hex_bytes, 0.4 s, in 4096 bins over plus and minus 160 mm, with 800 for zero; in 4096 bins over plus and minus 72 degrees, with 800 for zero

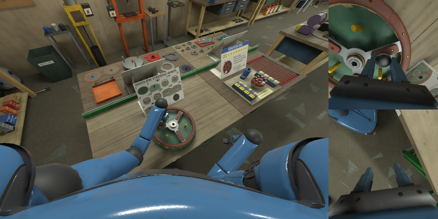R 432 743 184, 0 100 0, -9 0 100, 58. L -19 750 389, -1 100 0, -86 -1 51, 40. Base. Camera 848, 0 83 55, 100 0 0

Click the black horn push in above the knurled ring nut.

80080080080080080062266E49B7FE800800800AD0800800800
